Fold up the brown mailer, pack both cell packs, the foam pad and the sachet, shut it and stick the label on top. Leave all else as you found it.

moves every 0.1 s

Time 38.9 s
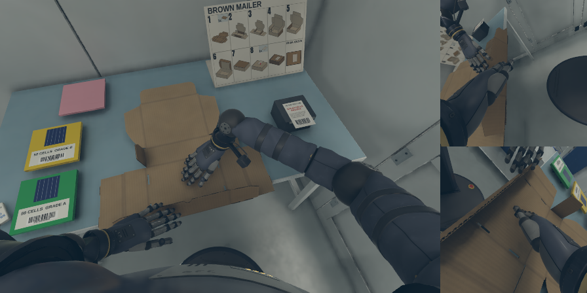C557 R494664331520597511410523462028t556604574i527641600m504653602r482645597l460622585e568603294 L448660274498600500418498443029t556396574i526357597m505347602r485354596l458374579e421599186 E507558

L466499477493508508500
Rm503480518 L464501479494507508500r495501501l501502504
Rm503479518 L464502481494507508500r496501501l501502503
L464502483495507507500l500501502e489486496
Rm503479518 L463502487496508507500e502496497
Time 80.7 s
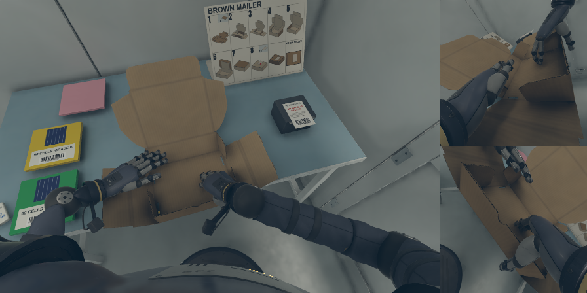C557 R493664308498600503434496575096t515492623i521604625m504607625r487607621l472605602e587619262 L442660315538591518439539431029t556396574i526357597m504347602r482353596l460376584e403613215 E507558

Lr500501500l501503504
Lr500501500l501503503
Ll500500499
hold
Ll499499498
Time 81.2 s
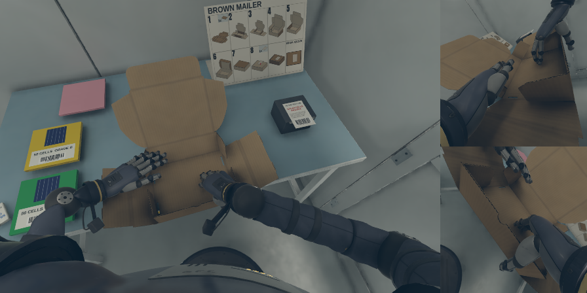C557 R493664308498600503434496575096t515492623i521604625m504606625r487607621l472605602e587619262 L442660315538591518439539431029t556396574i526357597m504347602r483355597l460377585e404613215 E507558

Rt501500500
hold
Ll501499500
hold
Ll501501501
Rt499500500m500499501 Ll501502503
Ll501502502
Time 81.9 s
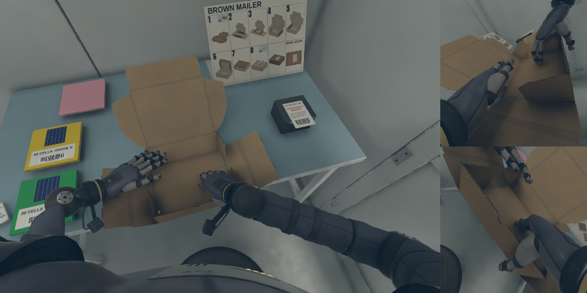C557 R493664308498600503434496575096t516492623i521604625m504606625r487607621l472605602e587619262 L442660315538591518439539431029t556396574i526357597m504347602r483355597l460376584e403613215 E507558

hold
Ll501501501
Ll501502501
Lr500501501
Lr500501502l501502502
Ll500499499
L502503498501500500500
Rm501498501 L504506494r499500500l500499500
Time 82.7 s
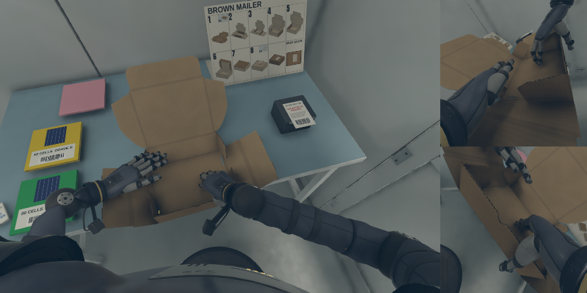C557 R493664308498600503434496575096t516491623i521604625m504606625r487607621l472605602e587619262 L443660314538591519439540431029t556396574i526357597m504347602r482355598l460377584e404613214 E507558

L505508491502500501500l500501502
L505509490502500501500l500500501
Rt499501500m501498502 L506509490502500501500l500502503
L506509490
L504507493500500500500r501500500l501504505
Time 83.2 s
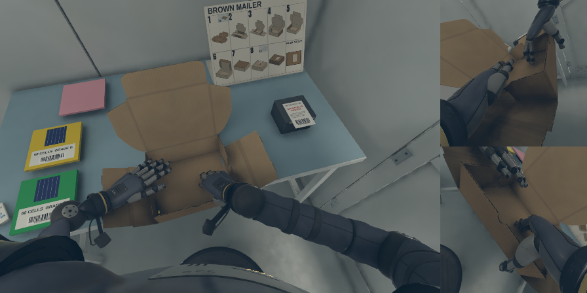C557 R493664308498600503434496575096t515492623i521604625m504607625r487607621l472605602e587619263 L446663309536590523438542433029t556396574i526357597m504347602r482355598l460375583e408613209 E507558

L501505498
Ll500504504
Ll500503503
Ll500503503
hold
Ll500503503
Ll499503504
Rt501500500
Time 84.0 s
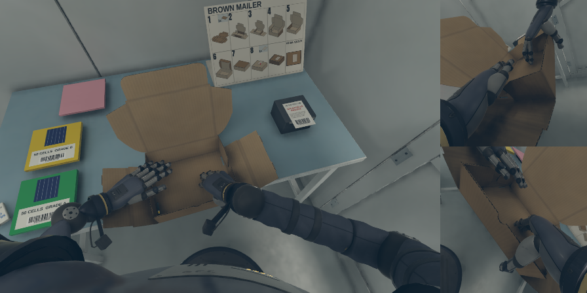C557 R493664308498600503434496575096t515492623i521604625m504607625r487607621l472605602e587619262 L446663309536590524438542434029t556396574i526357597m504347602r483355598l460377585e409612208 E507558

hold
Ll500503503
Ll500503503
hold
Rt499501500m500497501
hold
hold
Rm500497502
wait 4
Rm501497502
Ll499502502
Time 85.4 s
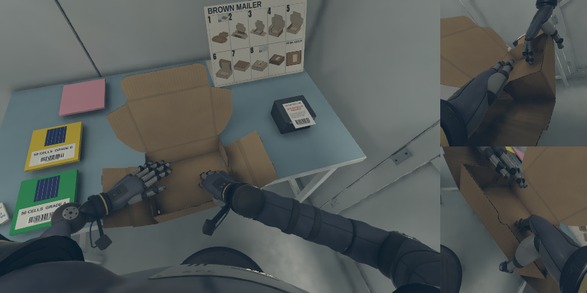C557 R493664308498600503434496575096t516492623i521604625m504607625r487607621l472605602e587619263 L446663309536590524438542434029t556396574i526357597m504347602r483355598l460377585e409612208 E507558

hold
hold
hold
hold
L505508500
L511512500l500502503
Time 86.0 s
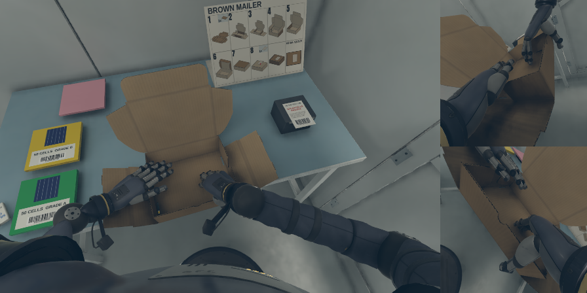C557 R493664308498600503434496575096t516492623i521604625m504606625r487607621l472605602e587619263 L447664309536590524438543434029t556396574i526357597m504347602r483355598l460376584e409613208 E507558

L514514500
L513514500
L507511501l499505506
L502509501t499500500l498506506
hold
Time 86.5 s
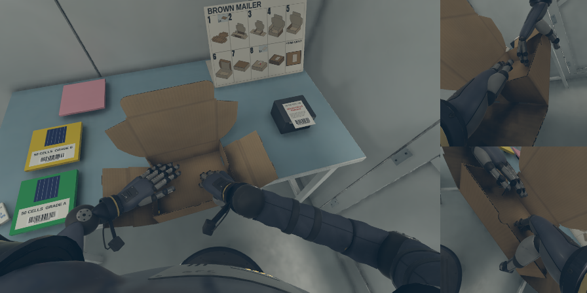C557 R493664308498600503434496575096t515492623i521604625m504607625r487607621l472605602e587619263 L452667309536590524438543434029t555396574i526357597m504347602r483355598l461376584e412614208 E507558

Lt499500500
Lt502500500l497504505
Ll497505505
Rt500499500 Lt502501501l497505506
R502508499t500496500
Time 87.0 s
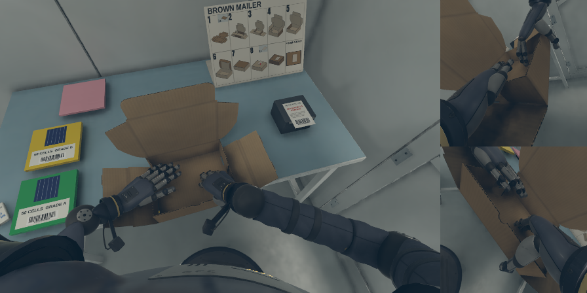C557 R493664308497600503434496575096t515492623i521604625m504607625r487607621l472605602e587619263 L452667309536590525438543434029t555396574i526357597m504347602r483355598l460376584e412614208 E507558

R502500497 Lt501501501l497504504
R503489494t500497500m500496501 Ll498507507
R503478489e505495505 Lt501500500l498508508
R504472484m500500499e507495503 Ll497506505
R506471482m500503499 Lt501500499l497505504
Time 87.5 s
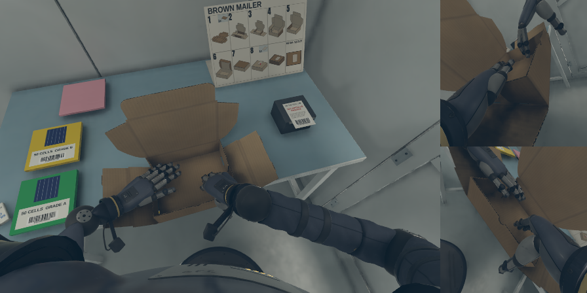C557 R495655302500600500434500575096t515487623i521604625m504604626r487607621l472605602e589617263 L452666309536590526438544435029t556396575i526357597m504347602r483355598l460378586e412614208 E507558

R507469483 Lt500500499l497505503
R509464489 Ll497504503
R511459495 Ll497504502
R512455498 L499510499t499500500l497504502
R511457499 Lt502501500l497504502
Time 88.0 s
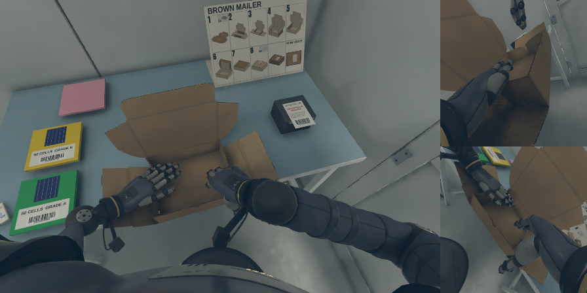C557 R501634297500600500434500575096t515488623i521604625m504606626r487607621l472605602e592615266 L452666309536590526438544435029t555396574i526357597m504347602r483355598l460378586e412614208 E507558

R506473500e501493514 Ll497503501
Lt504501500l497502500
Ll497502499
R499501502 Ll497502499
Lt498499501
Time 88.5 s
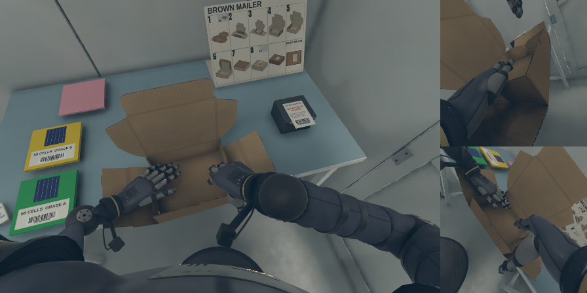C558 R503629296500600500434500575096t515488623i521604625m504606626r487607621l472605602e592613269 L452667309536590524438542434030t558397574i526357597m504347602r483355598l459377582e412614207 E507558

R500500501 Ll498499497
R500499500 Ll499502502
Lt495498501
Lt500500501l500503505
Lt500500501l501503505
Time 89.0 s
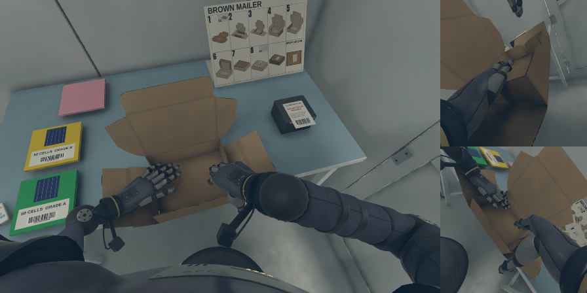C558 R503629296500600500434500575096t515488623i521604625m504606626r487607621l472605602e592612269 L452667308536590524438542433029t555396575i526357597m504347602r483355598l458376581e412614208 E507558

hold
Lt501500500l501503505
Lt500500499
R503499504500498501500t500511502i500494501m500494500r500493500l500496503 Lt499499499l500503505
R516494512502492503500t500517502i500488501m500488500r500487500l500491505 Lt496498500l500505506
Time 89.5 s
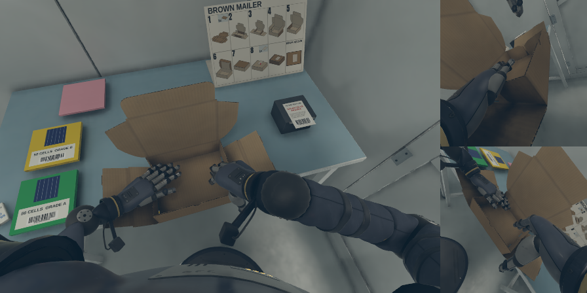C557 R504628297499600500432499573092t515494624i521599626m504603626r487602621l472602603e593612269 L452667309536590524438542434029t556396574i526357597m504347602r483355598l460375583e412614208 E507558

R528490520503486504500t500516501m500489500r500487500 Lt494498500l499504505
R534488524503484505500t500511500i500494499m500489500r500487500l501493503 Lt497499500l499505506
R534488525503484506500t500511500i500493499m500488500r500487500l501490503 Lt501501500
R534488525504484506500t500513500i500491500m500488500r500488500l500491502 Lt504502500
R533488525504484506500t500511500i500490500m500488500r500488500l500488501 Lt504502500
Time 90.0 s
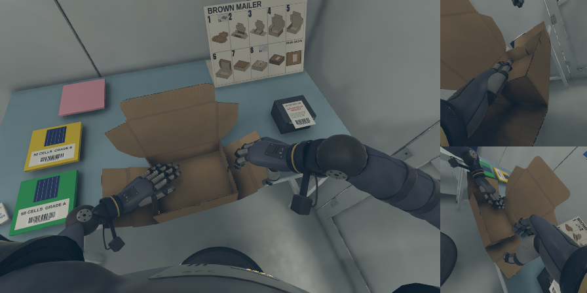C558 R521622310489599505414488550053t515515625i521584626m504583626r487581621l472587609e617594264 L452667309536590524438543434028t553395574i526357597m504347602r483355598l461376584e412614208 E507558

R532490525503484506500t500502500i500489500m500490500r500495500l500489500 Lt504501500l498505505
R532494526503484506500t500502500i500496500m500495500r500496500l500495500 Lt504501500
R531501527502484506500t500502500i500495500m500497500r500498500l500496500 Lt502501500l497505504
R530507528502484507500t500506499i500497499m500498499l500498500
R528514529501484508500t500500499m500499500 Ll497504504
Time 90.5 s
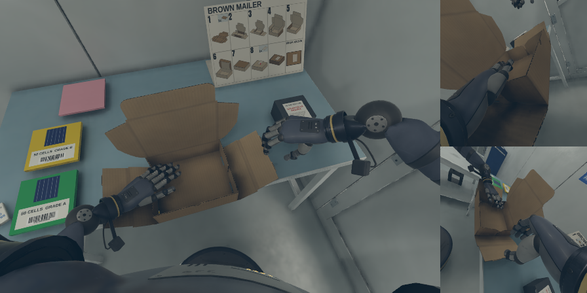C558 R537621324476597505406475523039t515521624i521574625m504574625r487575621l472577609e625582260 L452667309536590524438542434029t555396574i526357597m504347602r483355598l460379586e412614208 E507558

R526519530501484508500t500499500i500499500 Lt500500501l498505504
R525523530501484508500 Lt501500501
R525525531501485508500 Ll499504504
R524527531501485508500t500501500 Lt501501500
R519529529501485507500 Ll500502503
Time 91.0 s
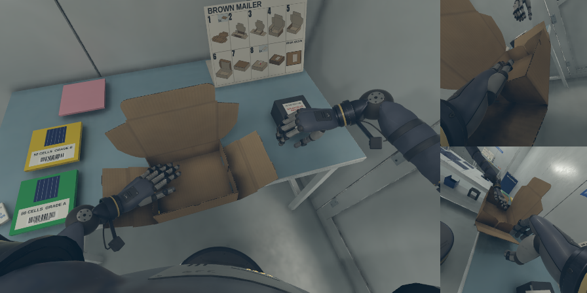C558 R550634339460592497408460496040t515519624i521574626m504575626r487575621l472577609e616591270 L452667309536590524438542434029t555396575i526357597m504347602r483355598l459380587e412614208 E507558

R509534522500487507500 Ll500502503
R498540515500490506500 Lt501500500l500502503
R489545509500491505500 Lt503501500l500502502
R486542505499493504500 Ll499501502
R491526503499496502500 Lt501500500
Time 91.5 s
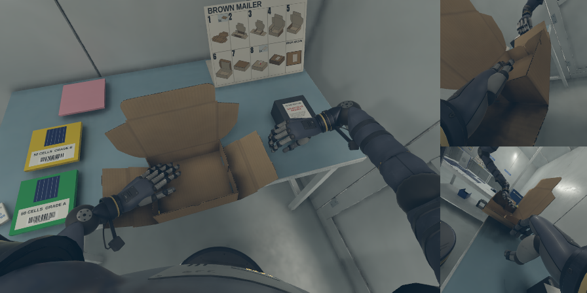C558 R548652345451587489415450482040t515520624i521574626m504575626r487575621l472577609e596598285 L452667309536590524438542433030t557397574i526357597m504347602r483355598l460378586e412614208 E507558

R497509501 Ll500502502
hold
Ll500506506
Ll500503503
hold
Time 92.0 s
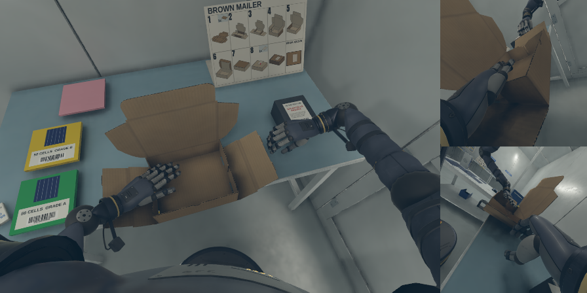C557 R547655345451587489416450481040t515520624i521574626m504575626r487575621l472577609e594599286 L452667309536590525438543434030t557397574i526357597m504347602r483355598l460377586e412614208 E507558

R500501502
Lt499499500l499502501
Ll499502501
Ll499502501
Lt501500500
R499501501 Lt499500500l500502501
R489503498500500501500 Lt499500500l500502501
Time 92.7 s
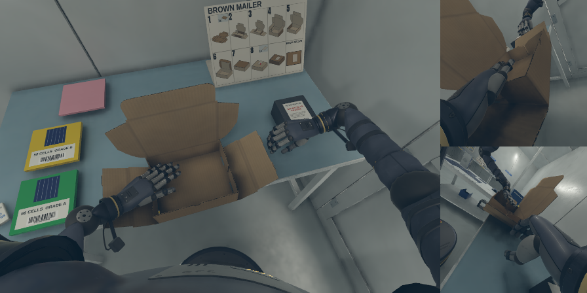C558 R547655345451587489416450481040t515520624i521574626m504575626r487575621l472577609e593598287 L452667309536590526438543434030t558397574i526357597m504347602r483355598l460377585e412614207 E507558

R475505494499500503500 Lt499500500l500503500
R469498492499500505500e499508493 Lt498499500l499502500
R471485492499500506500 Lt497499500
R474477492498500506500 Lt498499500l500498497
R473476491498500506500m499500500 Lt501501500l501500500
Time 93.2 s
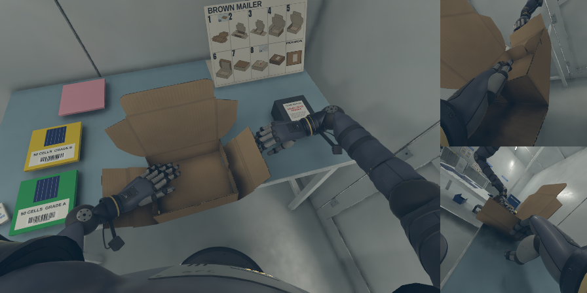C558 R533650341444582487420443482040t515520624i521574626m504574626r488575621l472577609e594602283 L452667309536590523439542433028t553395574i526357597m504347602r483355598l459377583e412614208 E507558

R471480491499500506500 Lt501501500
R469485491499500506500 Lt501501500
R468490491499500506500 Lt499500500l500501503
R468494491499500506500 Lt501500501
R470497491498500506500m500501500e490508498 Lt502501501l500502503
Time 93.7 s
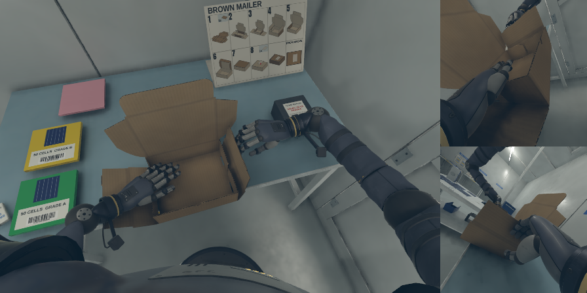C558 R517642336436576485426434483039t515520624i521574626m503573625r487575621l472577609e591606279 L452667309536590523438541433028t552395574i526357597m504347602r483355598l460376583e412614208 E507558

R470498492498500506500e489507498 Lt501500501l499504504
R473502493e490507498 Lt503501500l499503503
R475506494501500498500 Lt504501500
R481508495502500492500
R485508496503500486500i500506501 Lt503501500l500502502
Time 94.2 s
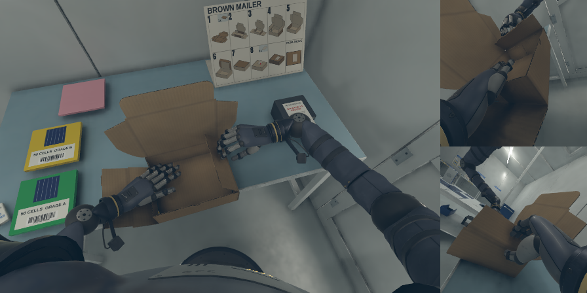C558 R504644332436575485427434483037t515520624i521569625m504574625r487575621l472577609e587609279 L452667308536590523438542433029t557397574i526357597m504347602r483355598l460378585e411614208 E507558

R489508497504500483500i500507501 Lt503501500
R491510498505500482500i500507501 Lt502501500l500501502
R493512498504500482500i500506501
R494514498504500482500i500502500m501500500 Lt499500500
R496518499504500483500i500498500 Lt499500500
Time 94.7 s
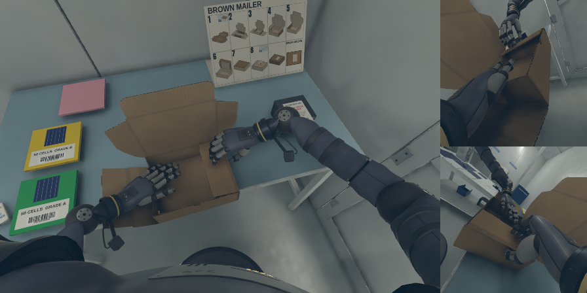C558 R501649331462592491410461479041t515520624i521577626m504574624r487575621l472577609e589604284 L452667309536590523438542433030t557397574i526357597m504347602r483355598l460377585e412614208 E507558

R497521499503500485500e497492510 Lt499500500l500501502
R499517500502500490500i500497500m500500501 Lt499500500
Lt501500500l499502502
Rm500498501 Ll499502502
Ll498502502
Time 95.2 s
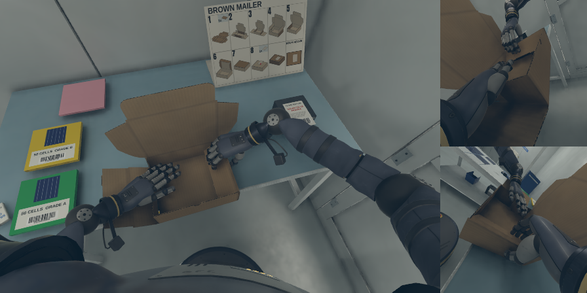C558 R500655331475597495406475478041t515519624i521574626m504575626r488575621l472577609e588602287 L452667309536590523438542433029t555396574i526357597m504347602r483355598l461377585e412614208 E507558

Ri500499499m500498500 L500506499l499502502
Rm500498500
R500504501500500496500t500499500i500501500m500499500r500501500l500501500 Ll499503503
R500507502501499492500i500501500
R499510502502498488500
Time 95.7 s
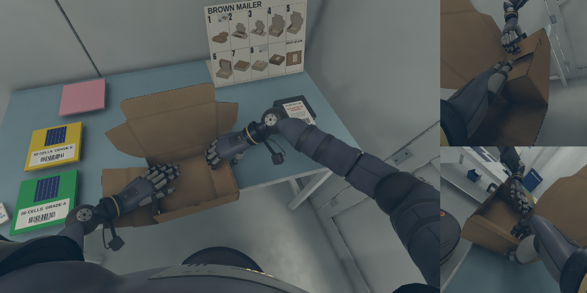C558 R500656331480598495405480477042t515519624i521575625m504575626r487576621l472577609e587601288 L452667309536590523438542433029t555396574i526357597m504347602r483355598l460378586e412614208 E507558

R499511503503498487500
R499510503503498488500m500499499
R500510503502499491500
R500512502501499495500 Ll500501501
R500513501501500497500m499499500
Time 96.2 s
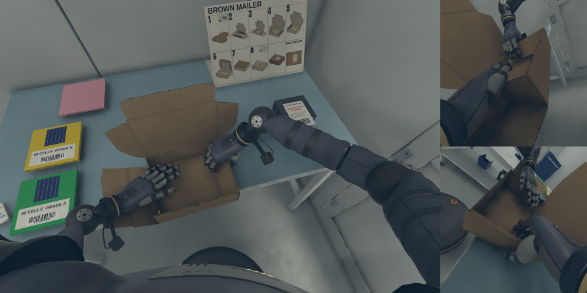C558 R501660332497600499403497474042t515518624i521575625m504575625r487576621l472577609e583599292 L452667309536590523438542433029t555396574i526357597m504347602r483355598l460378586e412614208 E507558

R500511500500500497500
Ri500500501 Ll500501502
hold
Rm500499500 Ll500501502
Ri500500499 Lt501501501
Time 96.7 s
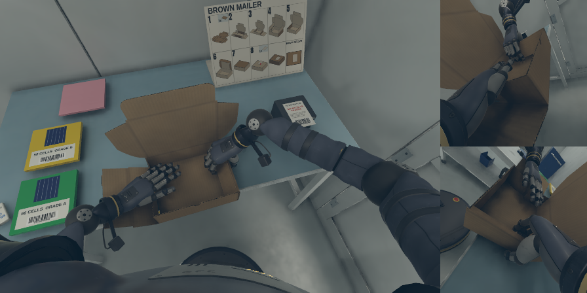C558 R501663332500600499403500474042t515518624i521575626m503576625r487576621l472577609e582600292 L452667309536590524438542433029t555396574i526357597m504347602r483355598l460376584e412614208 E507558

R501501502500500501500t500505500i500493499m501500500l500494500
R502501502500500502500i500494500 Ll499504504
R502500502499501503500t500505500i500501500l500494500 Ll499504505
R502500501499501504500t500504500i500501500l500495500 Lt501500500l499503503
R502500501499500505500t500504500l500495500 Ll499501501
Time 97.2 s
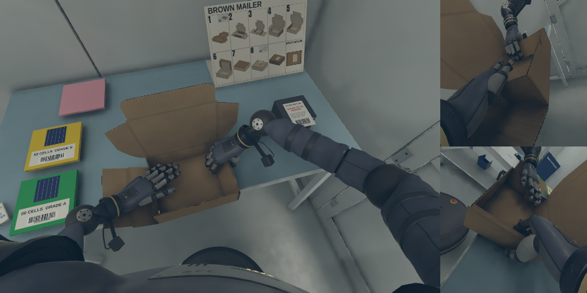C558 R501663332495600499403495474037t515524624i521576626m504576625r487576622l472570609e583600291 L452667309536590524438542434030t557397575i526357597m504347602r483355598l460376585e412614208 E507558

R503499502498500506500t500504500l501500500 Lt500500499
R504498502498500506500t500505499i500496499m500498500l501502500 Ll500503502
R503498502498500506500t501518495i499488498m500494499r500498500 Ll500502501
R503498502498500507500t503530488i499481495m500490497r500496499l500498500 Lt500500499l500503502
R502498502499500507500t504532486i499480494m500489496r500495499l500498500 Lt502501500l499501501
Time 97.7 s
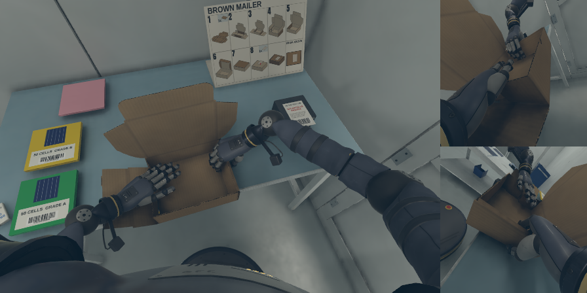C558 R503663333484599496405483475015t516537621i521565624m504569623r488573621l473571609e584602288 L451667309536590525438543434029t555396574i526357597m504347602r483355598l460377586e412614208 E507558

R500497500499500506500t503529487i500483495m500492498r500496499 Lt503501500
R497497499t503522490m500495500r500497500l500497500 Lt504501501l499501500
R496496500t502523489i500492498m500496500r500497500 Ll499502500
R496495500t502524489i499491498m500496500 Lt499500500l499502501
R497495500t502526488i499490497r500497500l500497500 Lt497499500l500501500
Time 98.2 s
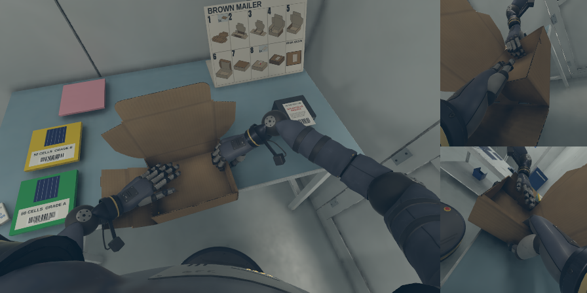C558 R503662332482598495405481474005t516540621i520559623m504561623r488568620l473570609e585603288 L451667309536590525438543434030t557397574i526357597m504347602r483355598l459377585e412614207 E507558

R497495501499501502500i500489496m500497499 Lt496499500l500501500
R497495501t503527487i500487496m500495499r500497500l500497500 Lt498499500l500500498
R497495501i500487495r500497500 Lt498499500l500500498
R498495501 Lt500499500l500499496
Ri499488495m500496498r500497500l500497500 Lt499500500
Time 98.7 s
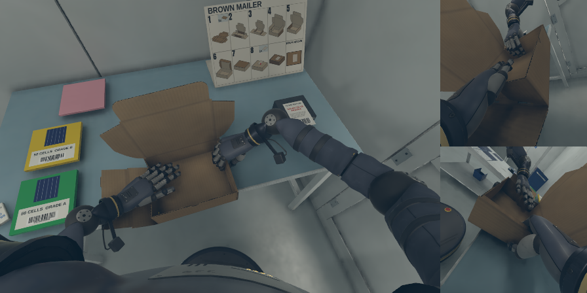C558 R504660332482598495405481473004t516540622i521559624m504560623r488564621l473569609e586602288 L452667308536590524439542433029t556396574i526357597m504347602r483355598l460375583e412614207 E507558

Ll500498495
Rt502528486r500498500 Lt498500501l500501501
R498499501r500498500 Lt498499501l500503505
Rr500498500
R499498501m501495497r500497500
